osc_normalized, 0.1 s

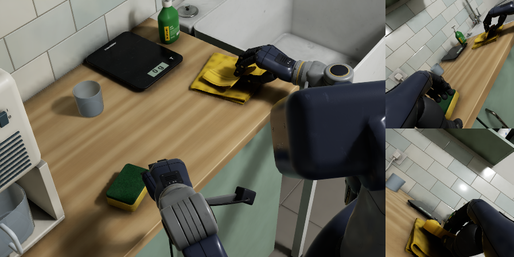R 571 -563 926, 75 15 -64, 63 13 77, 3, tips 16 38 123, 21 57 125, 4 57 125, -13 58 122, -28 59 110. L 428 -145 981, 28 -20 -94, -77 54 -34, 45, tips 15 -17 124, 21 -77 125, 4 -77 125, -12 -77 121, -28 -80 109. Camera -29 312 1785, 47 -53 -70, -78 -63 -4

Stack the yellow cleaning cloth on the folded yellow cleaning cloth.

[0.003, 0.007, 0.003, 0.000, 0.000, 0.000, 0.36, -0.001, -0.010, -0.003, -0.004, 0.008, -0.006, -0.004, 0.008, -0.008, 0.006, -0.008, -0.004, 0.002, -0.013, -0.002, 0.000, 0.000, 0.000, 0.000, 0.000, 0.000, 0.07, 0.000, 0.000, 0.000, 0.000, 0.000, 0.000, 0.000, 0.000, 0.000, 0.000, 0.000, 0.000, 0.000, 0.000, 0.000]
